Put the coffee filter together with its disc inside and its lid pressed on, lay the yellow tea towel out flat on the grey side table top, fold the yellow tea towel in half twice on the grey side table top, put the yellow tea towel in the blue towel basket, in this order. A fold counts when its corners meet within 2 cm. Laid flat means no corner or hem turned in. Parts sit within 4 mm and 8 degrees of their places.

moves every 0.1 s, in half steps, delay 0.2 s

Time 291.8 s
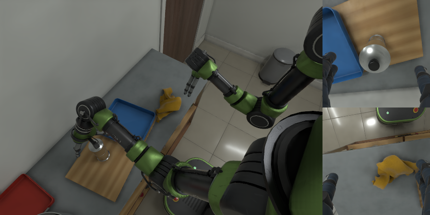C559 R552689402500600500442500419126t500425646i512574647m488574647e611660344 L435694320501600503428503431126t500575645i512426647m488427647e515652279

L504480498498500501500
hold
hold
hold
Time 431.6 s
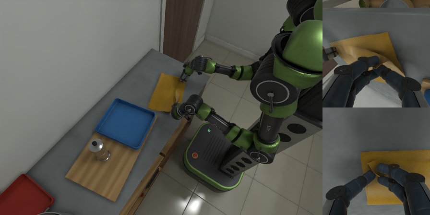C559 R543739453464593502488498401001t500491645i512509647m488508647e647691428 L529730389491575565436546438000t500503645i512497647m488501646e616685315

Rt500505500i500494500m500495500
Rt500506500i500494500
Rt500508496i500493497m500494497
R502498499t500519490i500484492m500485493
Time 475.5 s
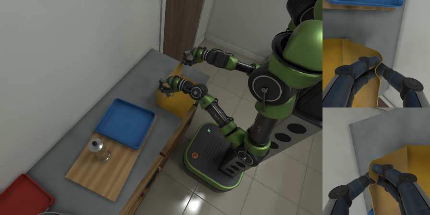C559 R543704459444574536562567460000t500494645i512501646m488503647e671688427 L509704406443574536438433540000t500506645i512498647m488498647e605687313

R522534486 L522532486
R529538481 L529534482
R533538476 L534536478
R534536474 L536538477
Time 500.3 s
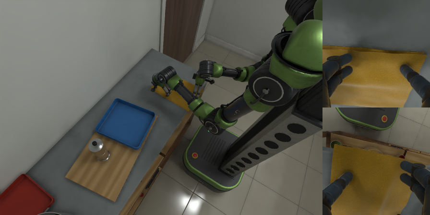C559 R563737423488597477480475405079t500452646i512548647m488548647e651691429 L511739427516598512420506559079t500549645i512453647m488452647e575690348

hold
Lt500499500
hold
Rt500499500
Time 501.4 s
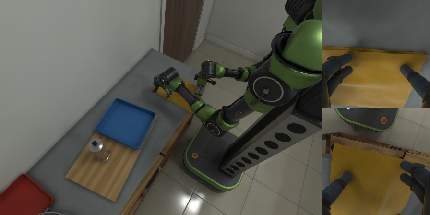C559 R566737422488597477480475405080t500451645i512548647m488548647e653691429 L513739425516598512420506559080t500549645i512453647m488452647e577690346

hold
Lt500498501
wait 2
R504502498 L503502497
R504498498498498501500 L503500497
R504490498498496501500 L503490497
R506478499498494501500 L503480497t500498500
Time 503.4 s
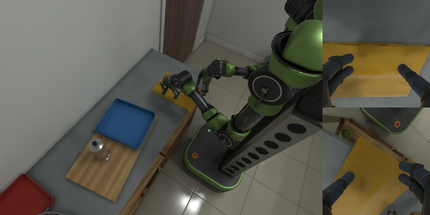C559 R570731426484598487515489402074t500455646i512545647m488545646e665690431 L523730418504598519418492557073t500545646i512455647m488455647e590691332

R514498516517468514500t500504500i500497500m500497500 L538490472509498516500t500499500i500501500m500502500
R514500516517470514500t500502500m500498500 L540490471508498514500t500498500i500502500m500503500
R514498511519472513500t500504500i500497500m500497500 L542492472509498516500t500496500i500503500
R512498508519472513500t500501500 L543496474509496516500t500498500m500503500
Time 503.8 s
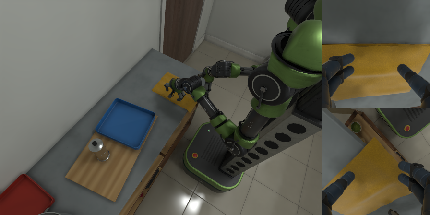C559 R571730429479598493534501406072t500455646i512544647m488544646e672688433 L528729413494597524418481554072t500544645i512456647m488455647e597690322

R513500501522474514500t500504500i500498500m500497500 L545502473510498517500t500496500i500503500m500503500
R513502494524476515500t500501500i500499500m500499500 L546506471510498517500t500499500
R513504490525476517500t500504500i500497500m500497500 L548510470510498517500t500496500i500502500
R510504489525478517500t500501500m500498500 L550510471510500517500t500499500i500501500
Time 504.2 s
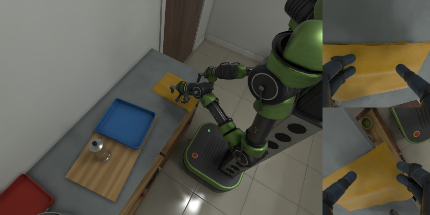C559 R573730431472596501548515414066t500458646i512542647m488541647e680685437 L535728409484594529419471551066t500542645i512458647m488459647e602687310

R511504491523478518500t500504500m500497500 L553510472509500520500t500496500i500503500m500503500
R510504489523478518500t500501500i500497500 L553510472509500520500t500499500
R510504489523476518500t500503500m500498500 L550510471511500519500t500496500
R510504489525478517500t500501500i500497500m500498500 L548512470511500519500t500499500i500503500m500503500
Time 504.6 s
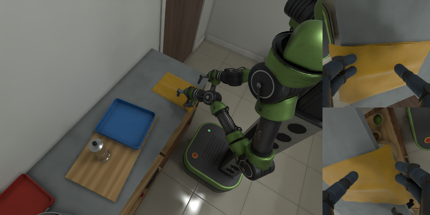C559 R575731430462592511557532424061t500461646i512539647m488539647e685682445 L544729404474590534423460549062t500539645i512460647m488460647e602682296

R511506491525478517500t500504500m500498500 L547512472511500519500t500497500
R508508490525480517500t500502500i500497500m500497500 L543514474511498519500t500499500i500503500m500503500
R507518492525482517500t500504500i500497500m500497500 L539520478512498521500t500496500
R507526492524484520500t500502500i500497500m500497500 L530526484515500524500t500498500i500503500m500504500
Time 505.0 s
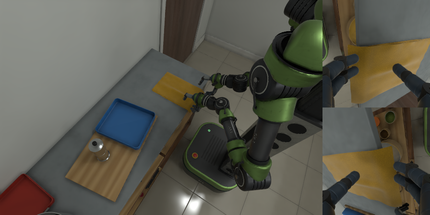C559 R576731428451585518562549438056t500464646i512536647m488537647e686679454 L552731399464585539428448546056t500536645i512463647m488463647e591677285

R507536492525488522500t500504500 L522536490516500526500t500496499m500503499
R507542492524490524500t500508498i500494499m500494499 L515542495519500527500t500492499i500507499m500507499
R507544492524492524500t500502500i500498500m500499500 L512544497517500528500t500499500i500501500m500502500
R508540494521492523500t500505499i500495499m500495499 L511540495515500524500t500494499i500505499m500505499
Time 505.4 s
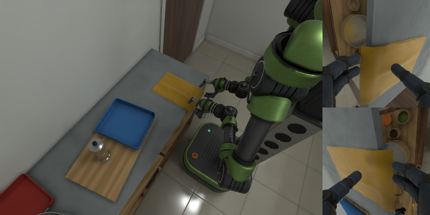C559 R577735427440576525561564453050t500467646i512534647m488534647e681678461 L557735396452576545436435541050t500533645i512466647m488467647e574676285

R506530495516494517500t500497500i500500501m500499500 L506530495511500519500t500503500i500500501m500499500
R503518497509496511500t500497500i500500501 L505518498508500512500
Ri500501501 Lt500503501m500498501
R501502497
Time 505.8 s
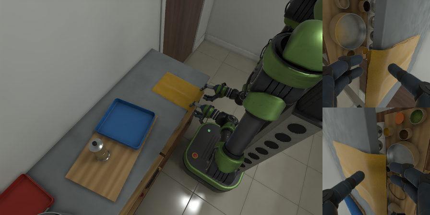C559 R578742426429563531553577465041t500472645i512529646m488530646e673680464 L559742395442563552446423534040t500528644i512470646m488471646e566679293

Ri500500499 Li500500499
hold
hold
R499504503 L496504502
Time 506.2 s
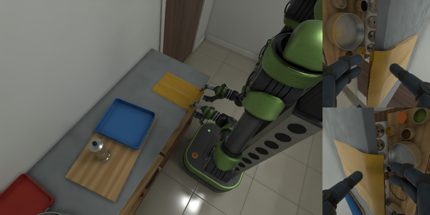C559 R578743425427561531552579467045t500468645i512530647m488530646e672681464 L559743395441561553448421533045t500531645i512469647m488469647e565680295

R496508506 L494508505
R491508509 L488506508
R487506510 L484504509
R484504509 L483502510
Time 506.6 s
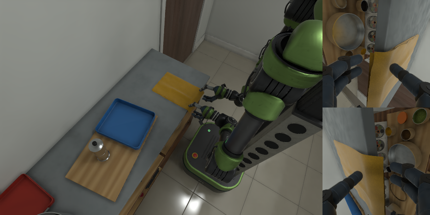C559 R578743426427561531552579467045t500468645i512530646m488530646e672681463 L558744396441561553448421533045t500531645i512469646m488469647e566680295

R484500509 L481500511m500501500
R488496508t500503500i500497500m500498500 L484498509t500496499i500502500m500503499
R492494506 L488494508t500497500i500503500m500504500
R498490501t500504500i500496500m500496500 L495490504t500496500i500504500m500505500
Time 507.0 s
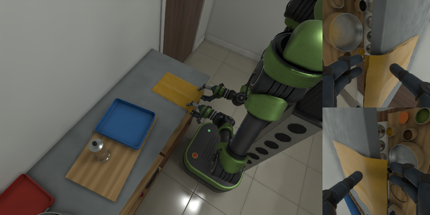C559 R575744428427561532552579466045t500468645i512530646m488530646e675681460 L555744398441561552448421533045t500531645i512469646m488469647e572680293

R504488498t500504500i500496500m500496500 L500488500t500496500i500504500m500505500
R507486497t500504500i500496500m500496500 L503488497t500496500i500504500m500505500
R507488497t500508500i500492500m500493500 L506488495t500496500i500508500m500505500
R507490497t500502500i500498500m500499500 L506490495t500496500i500509500m500505500
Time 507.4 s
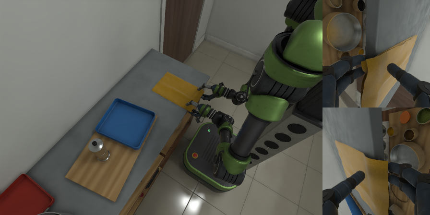C559 R575742428427561531552579466036t500473645i512526646m488526646e676681459 L554743398441561552448421533035t500526645i512473646m488475647e574680292

R507492497t500509497i500493498m500493498 L506492495t500492500m500505500
R507494497t500504500i500496500m500496500 L505494496t500496500m500505500
R507496497t500507501i500492501m500493501 Lt500496500i500504500m500505500
R505498498t500499501i500500501m500501501 L504498498t500496500i500504500m500505500
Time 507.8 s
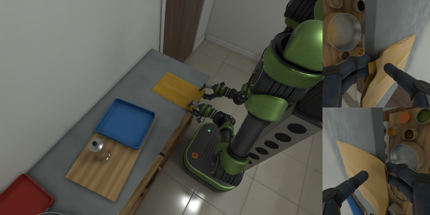C559 R576741428427561531552579467023t500480644i512520645m488521645e676680461 L555741397441561553448421533022t500520645i512482646m488480647e572679292

Rt500508497i500493498m500494498 L504502500i500504500m500505500
R503500497t500504500i500495500m500495500 L506504499t500496500i500504500m500505500
R504502498t500502501i500496500m500497500 Lt500496500i500504500m500505500
R504504498t500500502i500497501m500498501 L504504498t500496500i500504500m500506499
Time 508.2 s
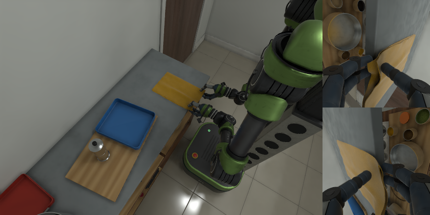C559 R577740427427561531552579466013t500486644i512515646m488516645e675680463 L556741397441561553448421533013t500516645i512486646m488486647e571679292

R504506498t500503501i500496501m500497501 Lt500495500i500504500m500506499
Ri500496500 L502502499t500494500i500504501m500506500
Rt500505500i500495500m500496500 Lt500495500i500504500m500505500
Rt500505500i500494500m500494500 L502500499t500495500i500505500m500505500
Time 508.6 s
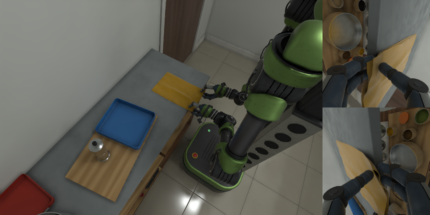C559 R577741427427561531552579466007t500488645i512510647m488513647e674680463 L556742397441561553448421533004t500511646i512490646m488491646e570679292

Rt500505500 Lt500494499i500506499m500506499
Rt500505500i500494500m500495500 Lt500498499i500506499m500507499
Rt500503499i500493499m500493499 Li500507499m500507499
Rt500502499m500493499 Lt500489495i500507496m500508496
Rm500492499 Lt500478490i500514493m500515492
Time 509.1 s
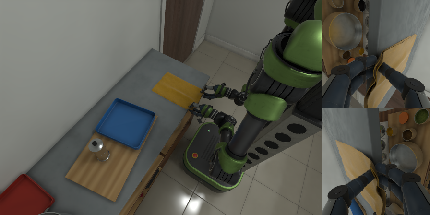C559 R577741427427561531552579466000t500491647i512506648m488509648e674680463 L556742397441561553448421533000t500511647i512493648m488494648e570679293

Rt500511496i500492496m500493497 Lt500469482i500521488m500521487
Rt500521490i500484492m500486493 Lt500469482i500523488m500523487
Rt500530483i500477487m500479488
Rt500531481i500475486m500477487 Li500522488m500522488
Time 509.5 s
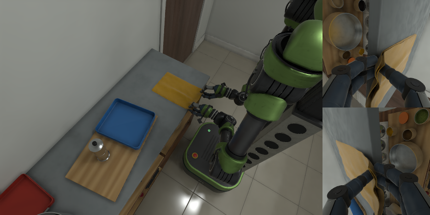C559 R577741427427561531552579466000t500489647i512504648m488506648e674680463 L556742397441561553448421533000t500510646i512494647m488495647e570679293

Ri500476486
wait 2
R501496502 L499496498499500498500
R499490503498500496500 L497490499498500496500
R494480505496500491500 L492482501494500492500
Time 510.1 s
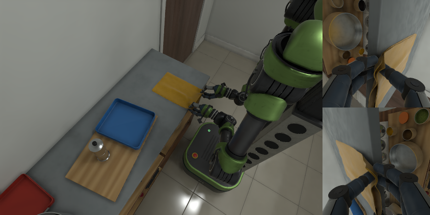C559 R577741427427561531552579467000t500493646i512504648m488505647e674680463 L556742397441561553448421533000t500509646i512495647m488495647e570679293

R490472507492502486500 L487474506492500488500
R487468510490502483500 L484470507490498483500
R485466511488500483500 L482468508489500481500
R483468512487500482500 L481468511487500482500
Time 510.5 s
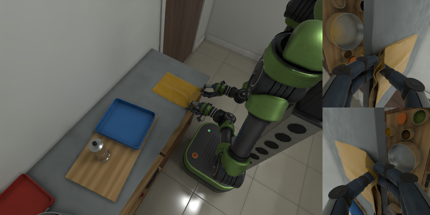C559 R576738427431566530556575464000t500493646i512503647m488505647e677680462 L555739398444566550444425536000t500509646i512495647m488495647e572678290

R482468514487500482500 L479468512487500482500
R481470515487500482500 L478468514487500482500
R481470515487500482500 L477468512489500481500
R479470516487500482500 L475468513489500481500
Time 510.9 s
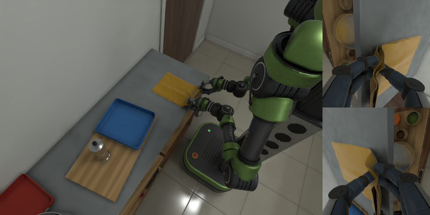C559 R573733429439575525564565459000t500493646i512503647m488505647e685678457 L552734400452575545436435541000t500508646i512495647m488495647e582677286

R477470517487500482500 L473468514489500481500
R475468518487500482500 L472466515489500481500
R473468519487500482500 L472466515489500481500
R473468519487500482500 L472468515487500482500
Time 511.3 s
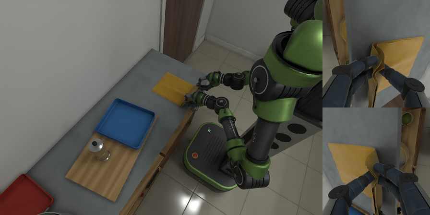C559 R570729432448583519571554455000t500493646i512503647m488505647e689679447 L548729402461583539429446545000t500508646i512495647m488495647e593678287

R473468519487500482500 L472468515487500482500
R469470518487500482500 L471470518487500482500
R467472519489500481500 L470472520487500482500
R466474522489500481500 L468472521487500482500
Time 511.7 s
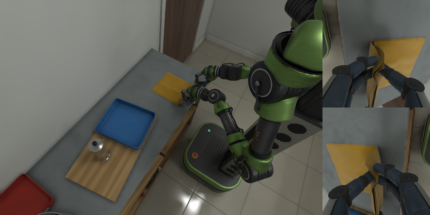C559 R565724434458590512576543451000t500493646i512503647m488505647e687682437 L544724405471590533424457548000t500508646i512495647m488495647e600681295

R466474522488500479500 L468474521487500482500
R466472522487500480500 L468474521489502481500
R464472523487500482500 L466476522488502479500
R461476526487500482500 L464478523487500480500
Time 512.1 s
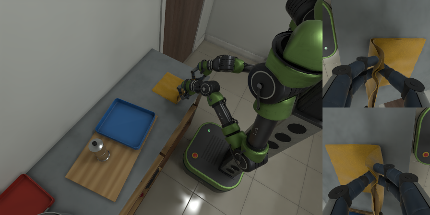C559 R560720438469595506580530448000t500493646i512503647m488505647e678686430 L539720408481595526419470551000t500508646i512495647m488495647e601686306

R458478530487500482500 L462482523487500482500
R455482531489500481500 L460486524487500482500
R453484532489500481500 L458492523487500482500
R453490532489500481500 L457496526487500482500
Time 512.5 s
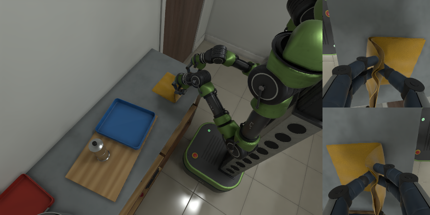C559 R553716442479598498583517447000t500493646i512503647m488505647e663690427 L533717412493598520417483553000t500508646i512495647m488495647e596690321

R455498531489500481500 L457502526488500483500
R458508530490500483500 L457510526491500484500
R459516527492500486500 L457520526492500486500
R461526526492502488500 L460528524492498488500
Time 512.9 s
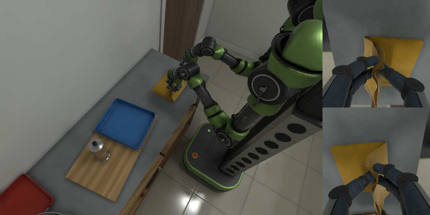C559 R545715447491599492584503446000t500493646i512503647m488505647e646691428 L525717417504599512416496554000t500508646i512495647m488495647e588691334

R462532523493502490500 L465532524493498490500
R464536523493500490500 L467536524493500490500
R468536521494500492500 L468534521494500492500
R477528517 L475528518495500494500
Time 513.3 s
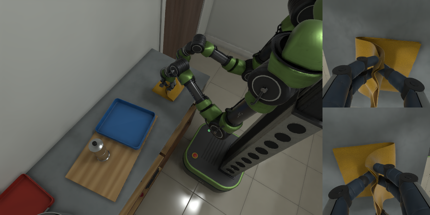C559 R538720452498599487584494446000t500493646i512503647m488505647e635691431 L519722421511599508416505554000t500508646i512495647m488495647e581691343

R485518511498502496500 L485518511
R495508504499500498500 L494508505499500498500
hold
R502500499
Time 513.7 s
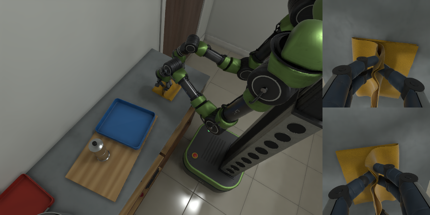C559 R534725455502599484584490446000t500493646i512503647m488505647e629690433 L515726424515599505416510554000t500508646i512495647m488495647e576690348

hold
hold
hold
hold
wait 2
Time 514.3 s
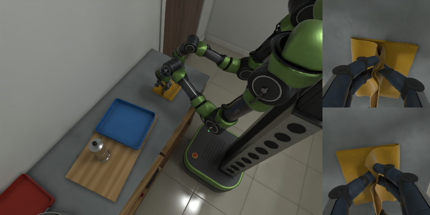C559 R534725455502599484584490446000t500493646i512503647m488505647e628689433 L514726424515599505416510554000t500508646i512495647m488495647e576690349

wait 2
R501502502 L499500498
R499506503499500498500 L497502499499500498500
R493512508498500496500 L491508504498500496500
R488518512498500495500 L486512508496500495500
R483520516498500495500 L483518510496500495500
R481522515496502495500 L481518511496500495500
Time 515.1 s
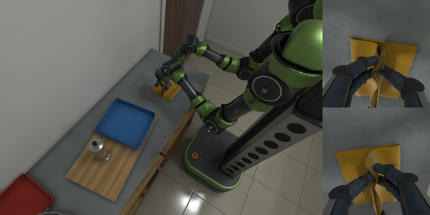C559 R533726455503599484584489446000t500493646i512503647m488505647e628689433 L514727424516599505416511554000t500508646i512495647m488495647e575689349

R481522515496502495500 L481520511498500495500
R482522513496500495500 L481520511498500495500
R482522513497500493500 L480522513496500495500
R480522513497500493500 L480520513495500494500
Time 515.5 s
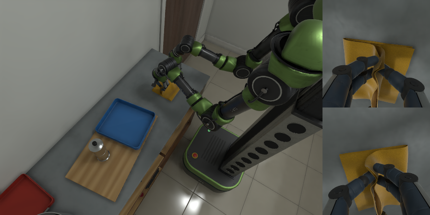C559 R530730458506598481583485446000t500493646i512503647m488505647e623688435 L511730427520598502417515553000t500508646i512495647m488495647e571688353

R476522515497500493500 L475516513495500494500
R477520517497500493500 L474514511497500493500
R477518517496500495500 L473512514498500495500
R479516516496502495500 L475512513498500495500
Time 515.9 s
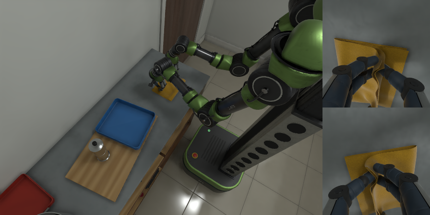C559 R526734460510597479582480447000t500493646i512503647m488505647e617686437 L507734429523597500418520553000t500508646i512495647m488495647e567686357

R482512513 L481508511
R487508510 L488504508
hold
hold
